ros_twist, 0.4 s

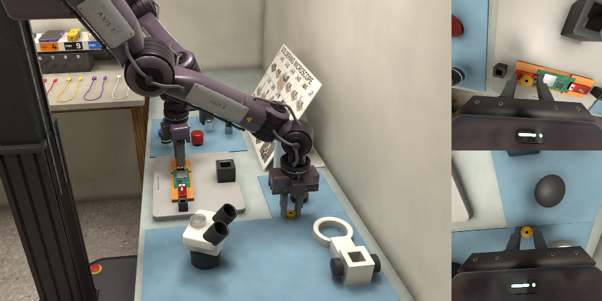R 526 -174 17, 0 0 -100, 100 1 0, 24. L 260 73 52, 0 0 -100, 17 -99 0, 40. Base. Camera 269 -968 655, 10 86 -49, 99 -12 -1

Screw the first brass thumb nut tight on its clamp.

right_twist: {linear: {x: 0.000, y: 0.000, z: 0.000}, angular: {x: 0.00, y: 0.00, z: 0.00}}
right_gripper: {position: 0.012}
left_twist: {linear: {x: 0.000, y: 0.001, z: 0.001}, angular: {x: -0.01, y: 0.01, z: 0.83}}
left_gripper: {position: 0.040}
cmd_vel: {linear: {x: 0.000, y: 0.000}, angular: {z: 0.000}}
